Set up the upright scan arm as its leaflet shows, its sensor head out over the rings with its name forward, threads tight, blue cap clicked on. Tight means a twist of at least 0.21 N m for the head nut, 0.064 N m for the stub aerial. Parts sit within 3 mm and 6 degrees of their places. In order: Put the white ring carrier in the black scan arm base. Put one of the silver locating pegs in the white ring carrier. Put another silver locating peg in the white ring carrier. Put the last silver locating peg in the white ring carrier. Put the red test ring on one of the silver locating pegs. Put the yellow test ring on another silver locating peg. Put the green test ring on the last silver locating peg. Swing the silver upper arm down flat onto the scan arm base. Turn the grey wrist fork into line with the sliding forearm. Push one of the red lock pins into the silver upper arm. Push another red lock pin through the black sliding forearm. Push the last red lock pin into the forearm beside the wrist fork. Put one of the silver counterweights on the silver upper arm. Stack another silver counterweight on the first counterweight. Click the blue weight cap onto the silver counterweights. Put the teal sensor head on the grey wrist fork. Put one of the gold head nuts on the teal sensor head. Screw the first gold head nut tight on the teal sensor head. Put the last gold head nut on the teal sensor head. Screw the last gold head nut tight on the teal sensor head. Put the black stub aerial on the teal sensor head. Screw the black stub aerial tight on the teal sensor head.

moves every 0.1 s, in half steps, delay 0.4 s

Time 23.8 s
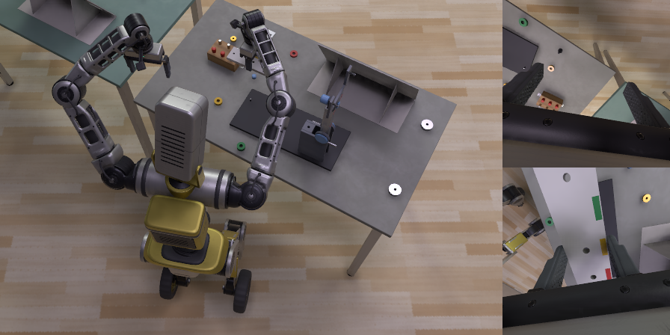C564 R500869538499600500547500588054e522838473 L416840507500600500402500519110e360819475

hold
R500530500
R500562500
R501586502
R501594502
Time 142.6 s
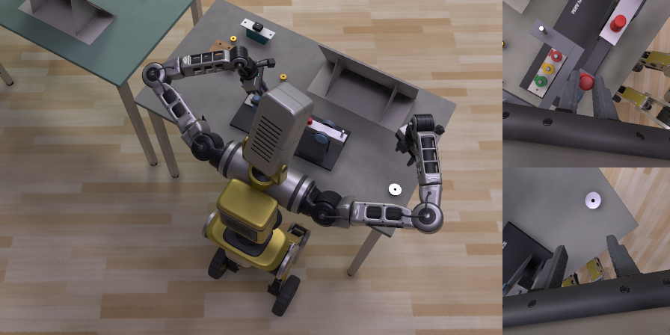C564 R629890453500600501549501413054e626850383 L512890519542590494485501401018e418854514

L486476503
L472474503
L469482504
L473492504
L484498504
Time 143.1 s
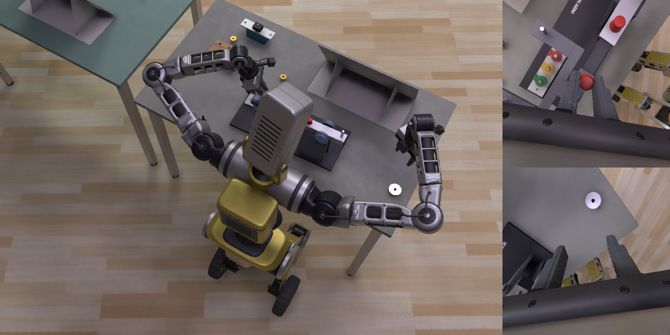C564 R629890453500600500549500413054e626850382 L511888519542591494485500401018e418854514

hold
hold
hold
L519504497
L538508495
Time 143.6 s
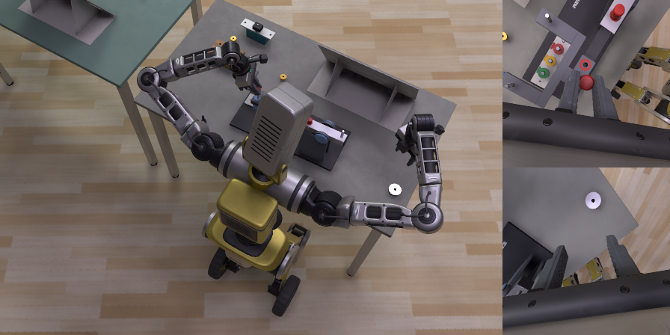C564 R629890453500600500549501413054e626850383 L505885520542591494485500401018e414856511

L536514496e525482514
L521520496
L508518498
L502516499
L500514500
L500514500
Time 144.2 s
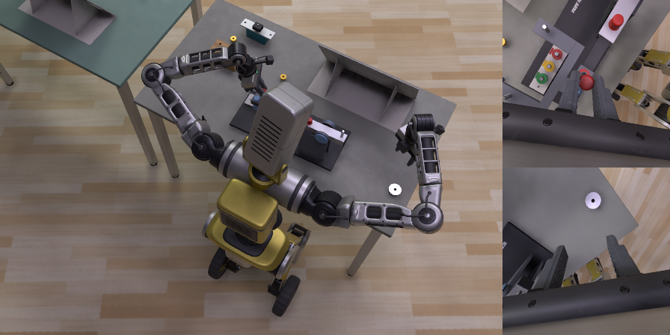C564 R629890453500600500549501413054e626850382 L511887519541591494485500401018e418853513

hold
hold
L498502501
L496488500
L486478503
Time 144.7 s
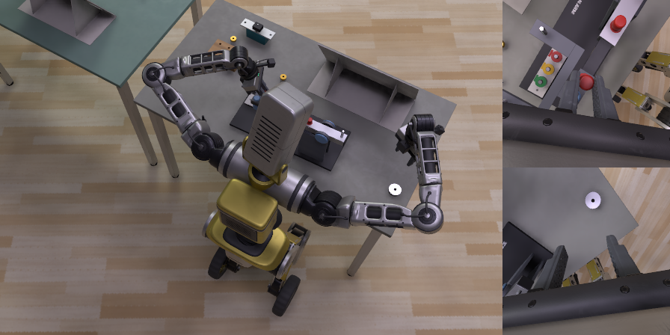C564 R629890453500600501549501413054e626849382 L512890519543590494485501401018e418854514

L475474504
L469482504
L471492505
L482498504
L494500501
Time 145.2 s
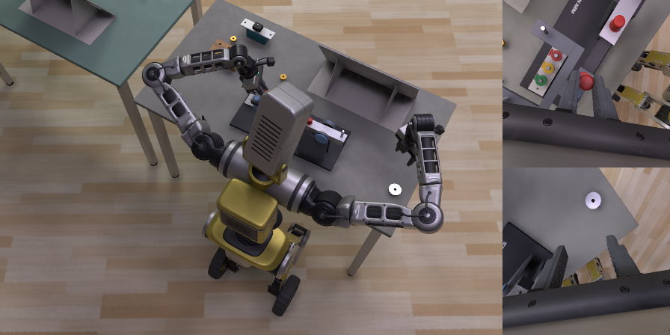C564 R629890453500600500549501413054e626850382 L511887519542591494485500401018e418854513

hold
hold
L521504496
L538508492
L535514494
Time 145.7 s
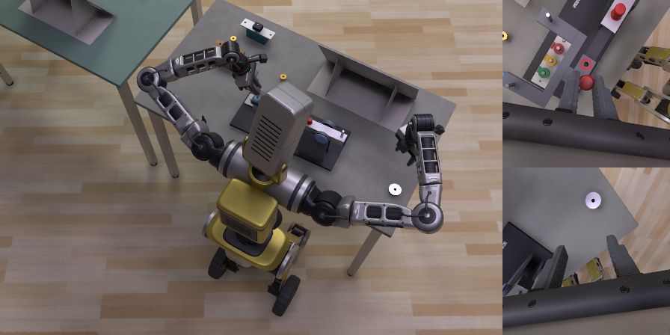C564 R629890453500600500549501413054e626849382 L505885520542591494485500401018e414856511

L519518497
L506518499
L502516499
L502514499e496498497
L500512500
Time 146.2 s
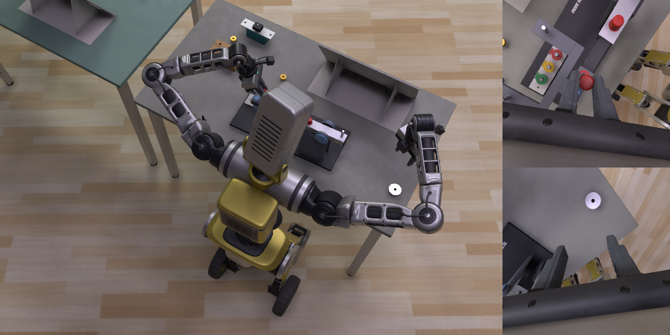C564 R629890453500600500549501413054e626849382 L511887519542591494485500401018e418854514

L499514498498500501500
hold
hold
L498500501
L494488501
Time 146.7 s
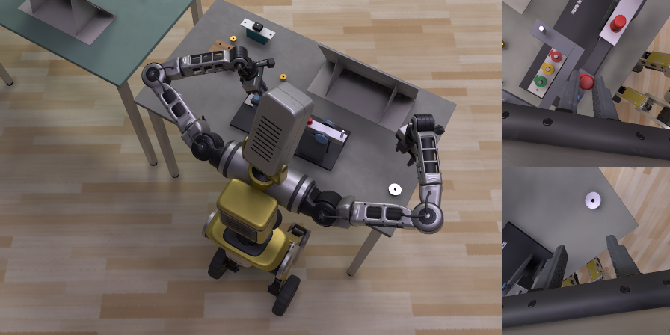C564 R629890453500600501549501413054e626849382 L512890519543590494485501401018e418854514

L473476504
L456472506
L467482505
L487494502
hold
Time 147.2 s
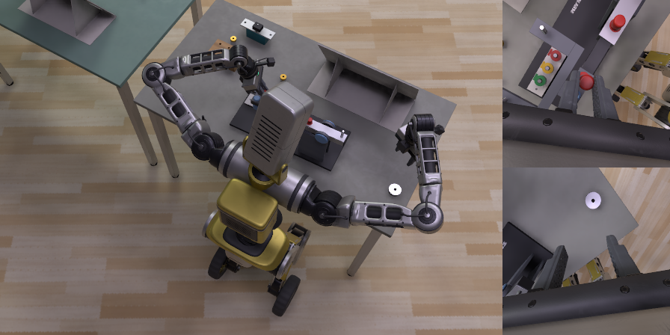C564 R629890453500600500549500413054e626850382 L511888519542591493485499401018e418854514

L500500500
L503502501
L521504498
L538508495
L535514494
L521518496
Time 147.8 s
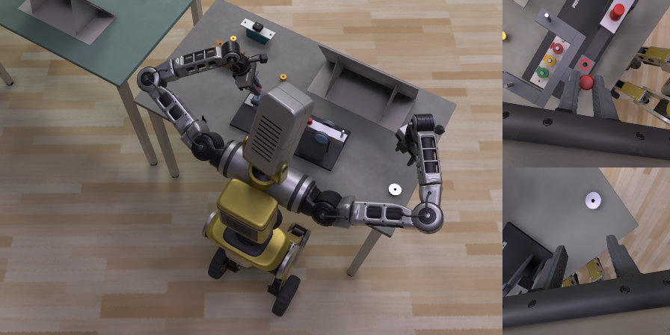C564 R629890453500600500549501413054e626849382 L505885520542591493485499401018e414856511

L508518498502500499500
L502516499
L500514500
L500512500
L500514500
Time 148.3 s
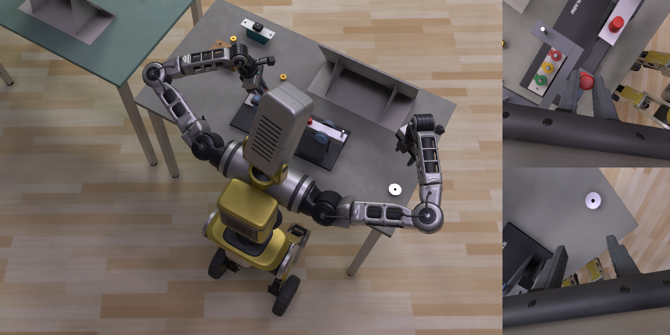C564 R629890453500600500549501413054e626849382 L512888519542591493485499401018e419853514

hold
hold
hold
L496500502
L494488501
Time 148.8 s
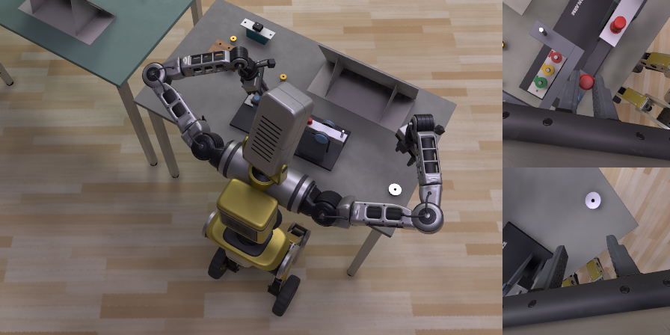C564 R629890453500600501549501413054e626849382 L512890519543590494485501401018e418854514

L486476503
L472472503
L467482505
L471494505
L484500504
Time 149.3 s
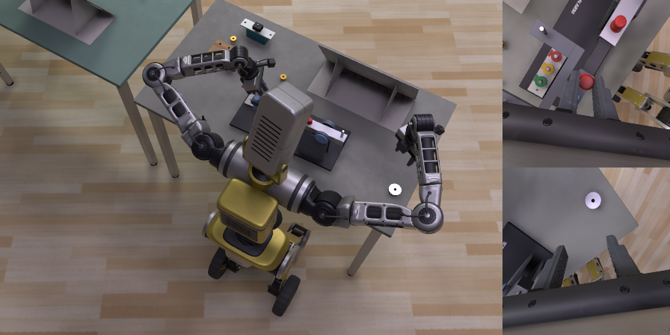C564 R629890453500600500549500413054e626850382 L512889519542590494485500401018e418854514

L494500501
hold
hold
L521502496e514484506
L538508492e527476513
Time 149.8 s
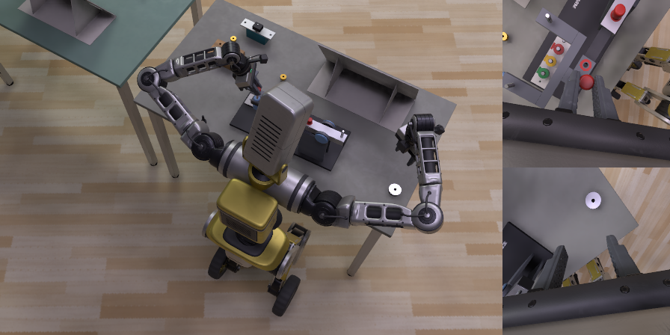C564 R629890453500600500549501413054e626849382 L505885520542590494485500401018e414856511

L534514492
L518518496
L506518499
L502514499
L500514500
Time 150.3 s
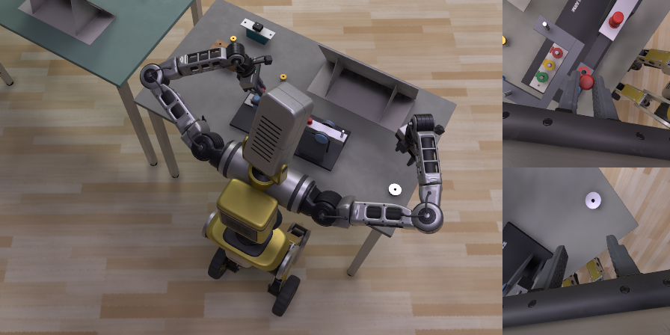C564 R629890453500600500549501413054e626850382 L510886519542591494485500401018e417853512

L500514500
L500512500
hold
hold
hold
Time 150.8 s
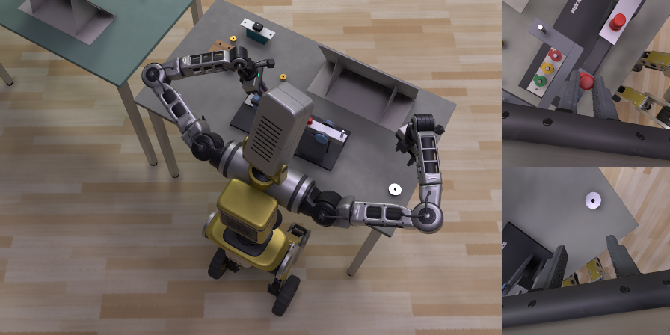C564 R629890453500600501549501413054e626850383 L511890519542590494485500401018e418854513

L498500501
L496486500
L486476503
L473474504
L468482507
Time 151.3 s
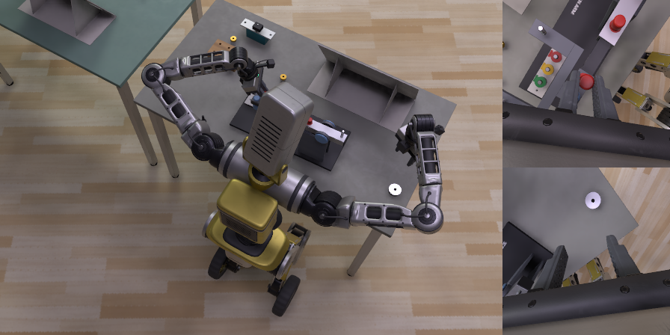C564 R629890453500600501549501413054e626850382 L512890519543590494485501401018e418854513

L472492507
L484498504
hold
hold
hold
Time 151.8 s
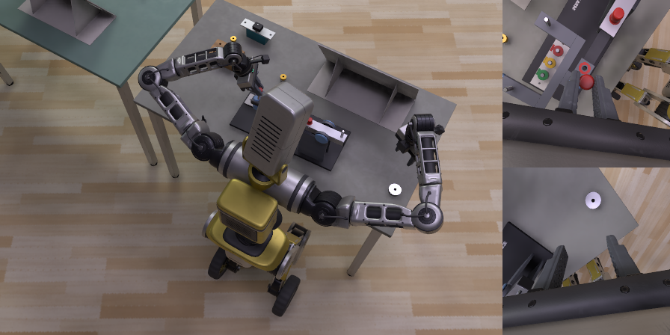C564 R629890453500600500549501413054e626850383 L506885520542590494485500401018e415855511

L519504497
L538508495
L536514496
L521520498
L508518498
L502516499
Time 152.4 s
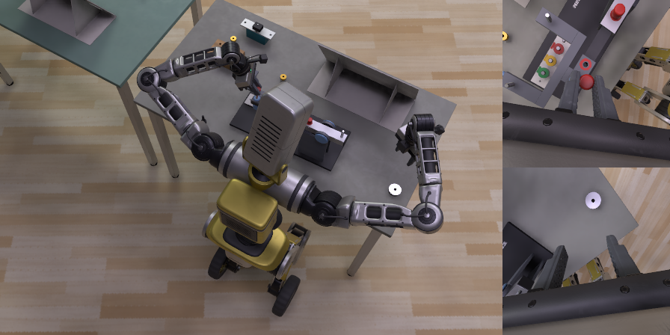C564 R629889453500600500549500413054e626850383 L506885520542591494485500401018e415855511

L500514500
L500514500
L500512500
hold
hold
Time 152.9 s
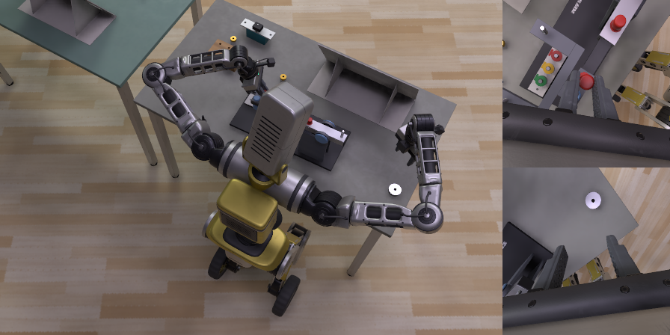C564 R629890453500600500549501413054e626850383 L511890519542591494485500401018e418854514

hold
L498504501e502492499
L498496501
L500494500498500496500
L499494498496500488500
L499498498496500487500
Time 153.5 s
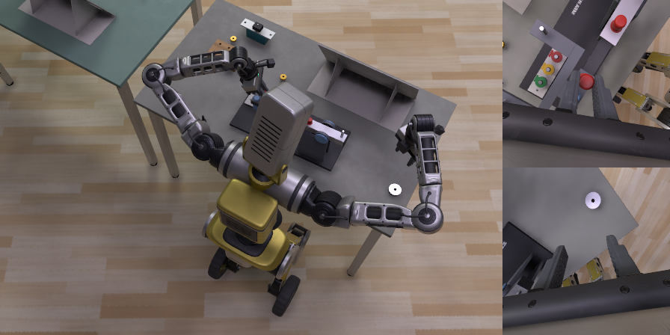C564 R629890453500600501549501413054e626850382 L512890519543590494485501401018e418855514

L500498500497500490500
hold
L500500500499500498500
hold
L500500500
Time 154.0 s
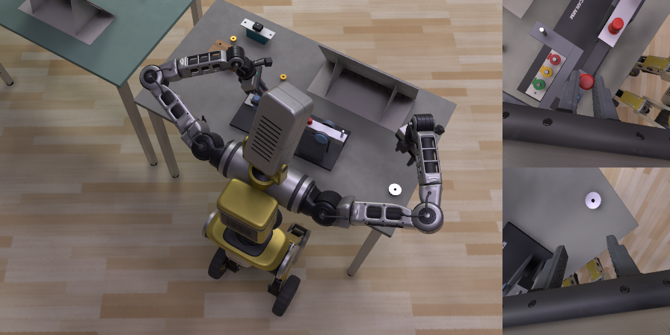C564 R629890453500600500549501413054e626850382 L511889519548587492485499401018e415856512

hold
L500502500
L500506500
L500508500
L500508500
L500510500
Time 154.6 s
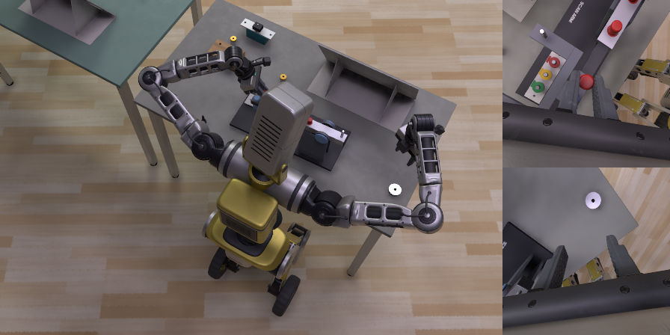C564 R629890453500600500549501413054e626849382 L512889519550586492485499401018e415857512

L500512500
hold
hold
hold
L497522499
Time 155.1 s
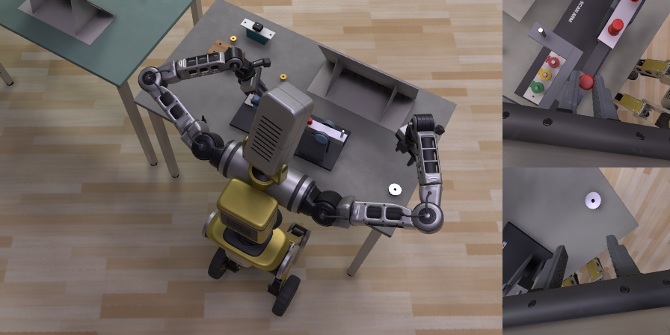C564 R629890453500600500549501413054e626849382 L512891519550586492485499401018e414857512

L497544499
L500544500
L500532500
L500516500
hold
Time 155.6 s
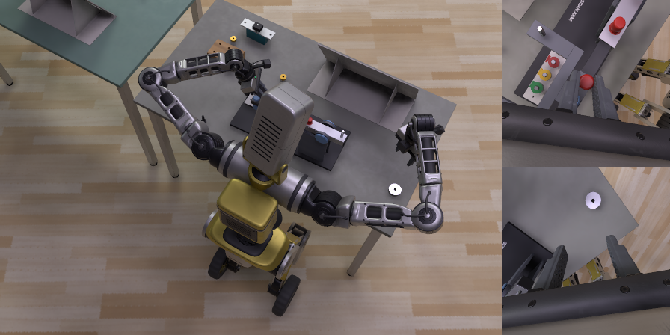C564 R629890453500600500549501413054e626849382 L512893519550586492485499401018e414858512

hold
R500500500500500500512 L500502500500500500515
L500502500500500500514
hold
hold
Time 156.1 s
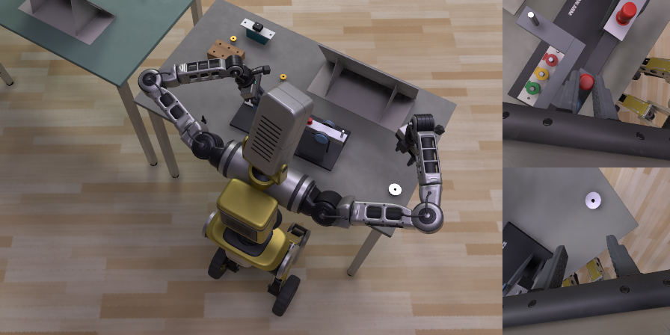C564 R629890453500600500549501413054e626849382 L512900519550586492485499401018e413861512

R502518499 L500488500
R507550496 L500466500
R511580495500498500500 L487454511501498506500
R513598491e508548489 L466452526500496518500
R513606491500498500500e507554487 L444464539500494527500e503476496
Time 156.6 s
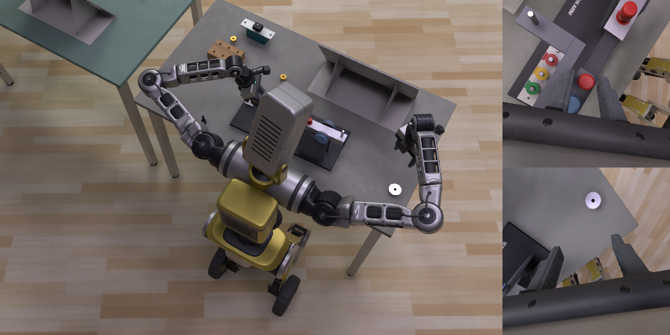C564 R629890453500600500549501413066e626850382 L512901519550586492485499401032e413861512

R513608491500498500500e505550488 L430478548502494530500
R513608491e504540494 L422490554504494530500
R513608494502498499500 L419498556504492530500
R511600495 L417502557504492530500
R508586494500498500500 L419502558504494530500
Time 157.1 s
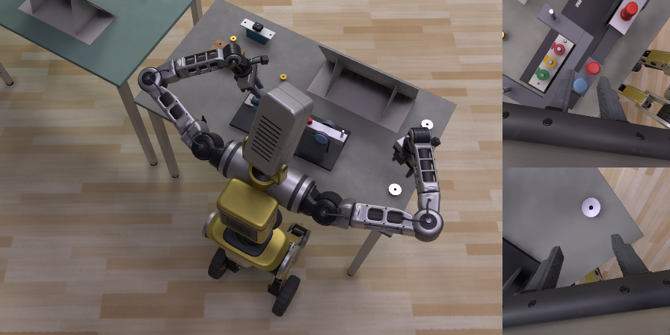C564 R632911452500600500550500414066e628860380 L505891523540591493488498401032e414857511

R504560496 L426504553504494530500
R504526498 L435504544504492531500
L453502530505494524500
R500498500 L479502515
R498500501
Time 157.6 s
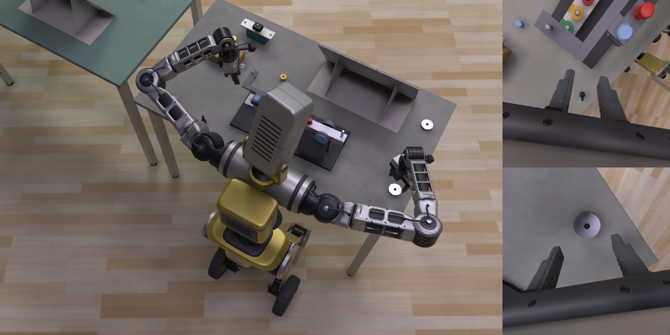C564 R635938450500600500552500414066e629867380 L484889538516599497495498400032e413857510

hold
hold
R504518503
R506538504
R505550502e505514515 L500500500
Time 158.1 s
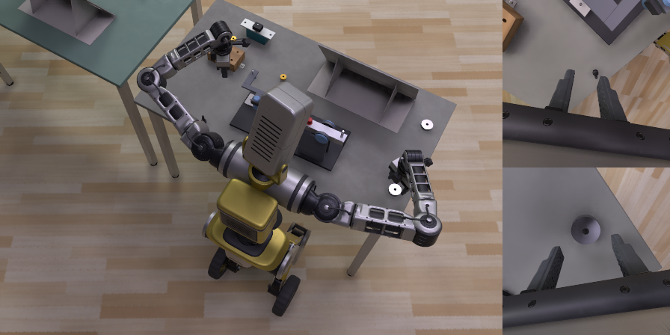C564 R635941450500600500552500415066e629868380 L474889545500600500499500400032e413856511

R503550501e504520509
R500542500
R500530500
R500516500
hold
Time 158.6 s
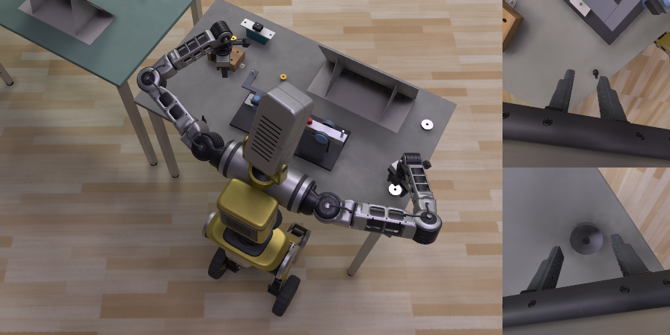C564 R636949450500600500552500415066e630869382 L474890545500600500499500400032e414856511

R500500500
hold
R500500500500500500460
R500500500500500500460
R500500500500500500460
R500500500500500500490
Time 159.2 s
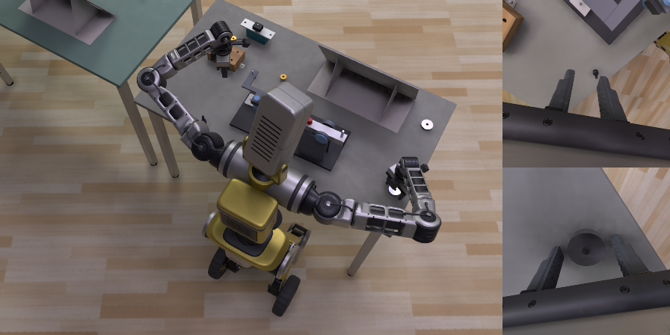C564 R636955450500600500552500415066e630871384 L474889544500600500499500400032e413856511

R500496500500500500490
R500484500500500500490
R498464501
R486436507
R473414513
R464402518
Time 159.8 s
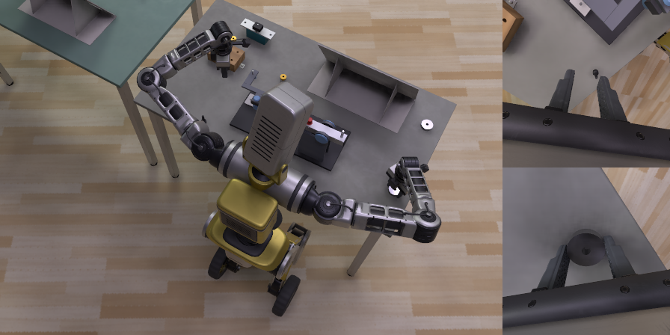C564 R636955450500600500552500415048e630871384 L474890545500600500499500400032e413856511

R457402521
R452404524
R448404526e503466523
R445406528
R441410529
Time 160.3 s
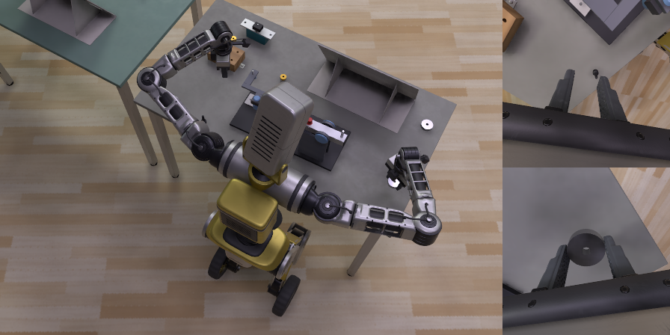C564 R631937452500600500552500415048e630868381 L474890544500600500499500400032e413856511

R437416531
R434418533
R429420533
R426424535e487444558
R421432539e482442563
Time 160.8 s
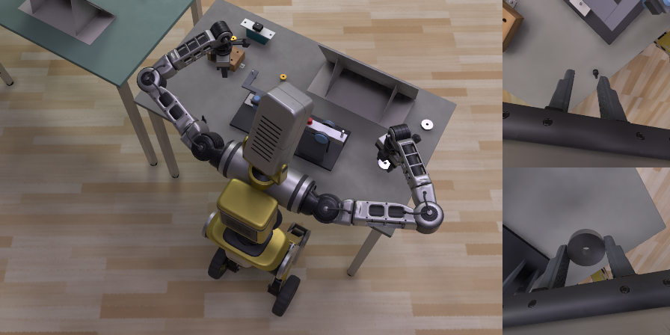C564 R617912459500600500552500415048e630860388 L474890544500600500499500400032e414856511

R418442541e476446568
R412456544e471450572
R411470545e467456572 L500500500498500501500
R420496537
R438518529
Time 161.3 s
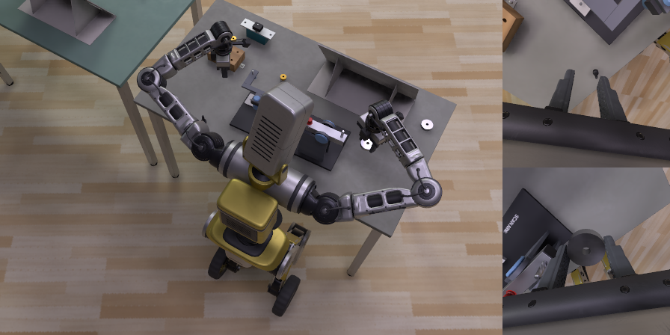C564 R597891468500600500552500415048e627847404 L474889544500600500499500400032e414856511

R466518517
hold
hold
hold
R519504506
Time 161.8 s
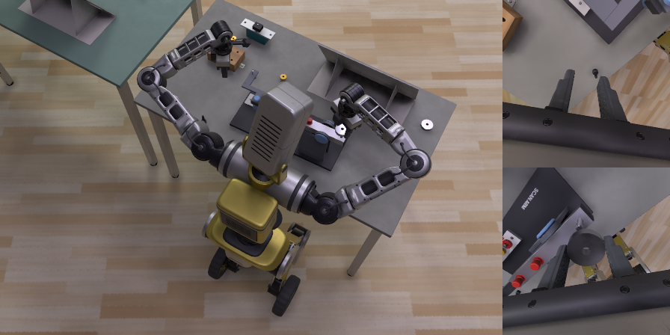C564 R576887478500600500552500415048e620837421 L474890545500600499499499400032e414856511

R532510511
R530516510
R514518506
R504516504
R501514502
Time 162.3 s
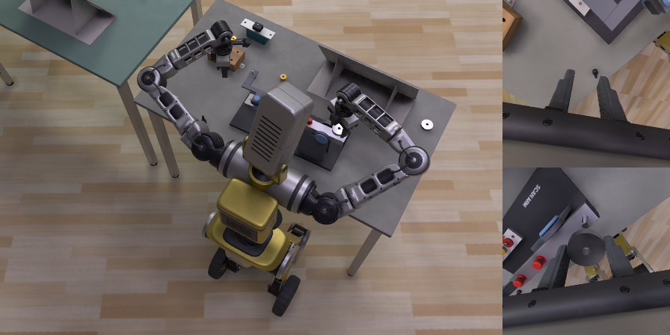C564 R576888480500600500552500415048e620838422 L474890545500600499499499400032e414856511

R500512500
R499514498
R500518500
R500522500
R500528500
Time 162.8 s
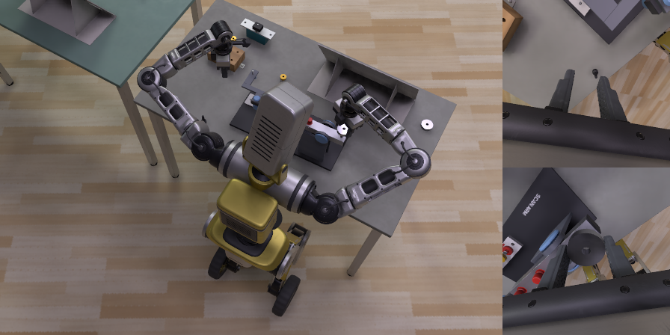C564 R580892481500600500552500415048e621841422 L474890545500600499499499400032e414856511

R500534500
R500530500
R500520500
R500510500
hold
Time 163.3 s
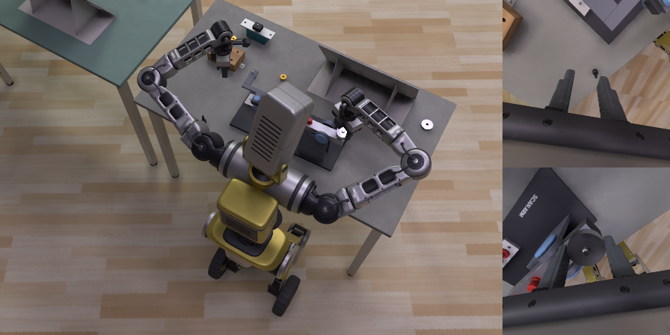C564 R580898481500600500552500415048e622843423 L474889545500600499499499400032e414856511

hold
R499502498500500500518
hold
hold
hold
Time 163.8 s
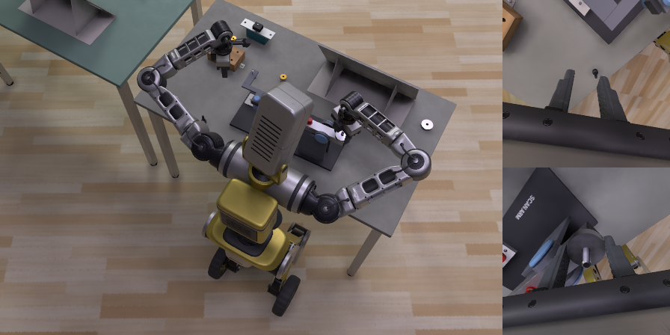C564 R580903481500600500552500415048e623845423 L474889544500600499499499400032e414856511

R501490502
R501474502
R516462505503498496500
R543456514508496489500e497480481
R570470523513496485500
R587498530514496484500
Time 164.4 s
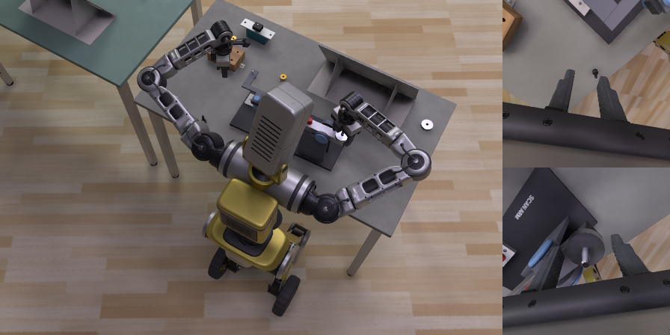C564 R580903481500600500552500415066e623845423 L474890545500600499499499400032e414856511

R596524535514496484500
R597536537514496484500
R595540533513496482500
R593542534513496482500
R593546534513496482500
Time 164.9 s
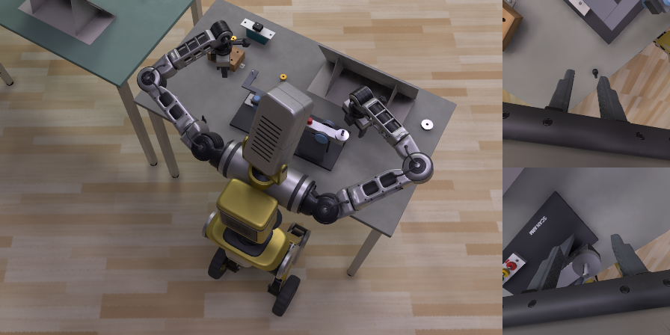C564 R593895486509599508555502416066e623843419 L474889544500600499499499400032e414856511

R590548533513494482500e508522494
R590550533513494482500
R590550533513496482500
R589552531513496482500
R588552532513496482500
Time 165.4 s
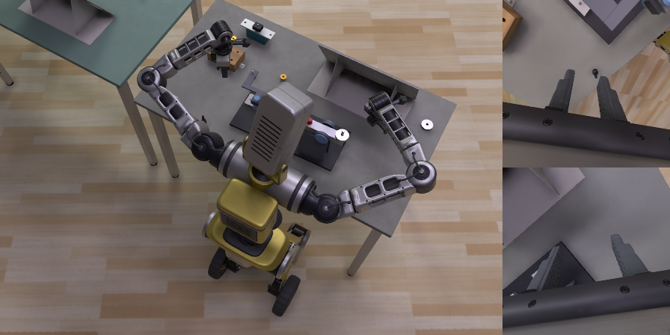C564 R618906496523595521558503419066e627851415 L474889544500600499499499400032e414856511

R586552533513496482500
R586554533513496482500
R583556532513496482500
R582558530513496482500e497532521
R572556527513496480500
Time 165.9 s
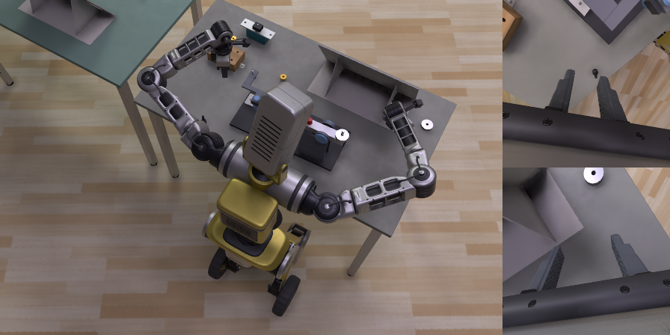C564 R643919504537587532562503422066e629858416 L474889544500600500499500400032e414856511

R556552523513496480500
R535540516511496486500
hold
R500504504
hold
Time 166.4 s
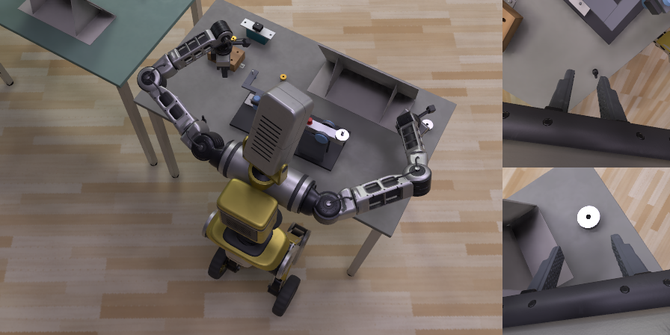C564 R665934512549576543565501424066e629867422 L474889545500600500499500400032e414856511

hold
R500500500
R503500501
R515502513
R529508528
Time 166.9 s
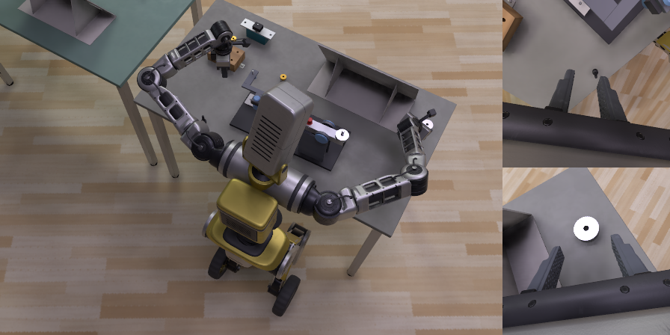C564 R669939514553571547566500425066e628871423 L474890545500600499499499400032e414856511

R541522538
R544534539
R534544528
R518548513
R506544504
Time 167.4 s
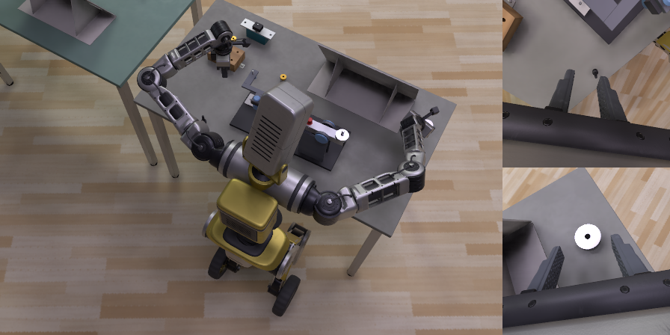C564 R673940518553571547566500425066e627873427 L474889544500600499499499400032e414856511

R501532502
R501516502
R500506500
hold
hold
